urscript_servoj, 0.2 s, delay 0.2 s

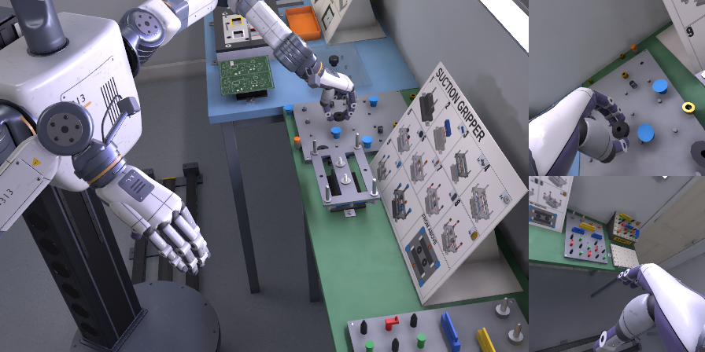R joints 89 63 -55 123 76 -99 54, 478 -262 1129, 0 0 -100, 100 0 0, 96, tips 15 -12 123, 21 106 124, 4 106 125, -13 107 122, -28 104 102. L joints 44 88 -61 122 42 -71 86, 454 463 876, 0 0 -100, -75 -66 0, 24, tips 14 -26 124, 24 -64 125, 7 -64 125, -10 -41 61, -22 -40 55. Torso joints 658. Base. Camera 934 -709 1754, -40 65 -64, 89 45 -10
servoj([1.5473, 1.1035, -0.9549, 2.1502, 1.3324, -1.7255, 0.9374]) # right
rq_move(0) # right
set_thumb([0.015, -0.012, 0.123]) # right
set_index([0.021, 0.106, 0.124]) # right
set_middle([0.004, 0.106, 0.125]) # right
set_ring([-0.013, 0.107, 0.122]) # right
set_little([-0.028, 0.104, 0.102]) # right
servoj([0.7752, 1.5411, -1.0559, 2.1268, 0.7343, -1.2349, 1.5080]) # left
rq_move(192) # left
set_thumb([0.014, -0.026, 0.124]) # left
set_index([0.024, -0.064, 0.125]) # left
set_middle([0.007, -0.064, 0.125]) # left
set_ring([-0.010, -0.041, 0.061]) # left
set_little([-0.022, -0.040, 0.055]) # left
set_torso([0.658])
set_base([0.000, 0.000, 0.0000])

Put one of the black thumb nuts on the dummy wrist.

servoj([1.5516, 1.1019, -0.9530, 2.1467, 1.3359, -1.7292, 0.9356]) # right
servoj([0.9739, 1.2471, -1.0334, 2.1470, 0.7382, -1.6777, 1.6098]) # left
rq_move(237) # left
set_thumb([0.015, -0.037, 0.122]) # left
set_index([0.023, -0.059, 0.124]) # left
set_middle([0.006, -0.059, 0.124]) # left
set_ring([-0.010, -0.042, 0.058]) # left
set_little([-0.022, -0.042, 0.053]) # left
set_torso([0.656])
set_base([0.000, 0.000, 0.0001])
